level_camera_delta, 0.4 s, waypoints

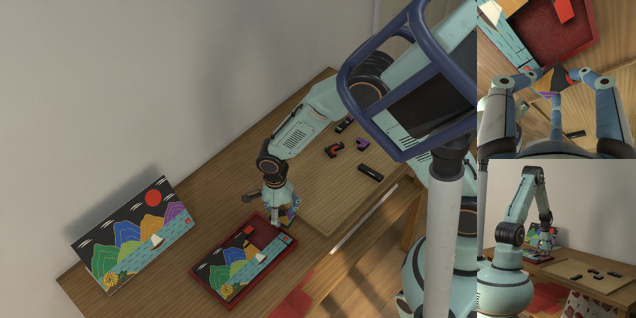R -31 1148 843, 1 100 0, 25 -1 97, 49, tips 0 -33 147, 27 15 147, -28 16 147. Base. Camera 1221, -10 73 68, 99 13 0

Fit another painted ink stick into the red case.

R449513473500528501485t500504499i497497499m503497499 B500500500
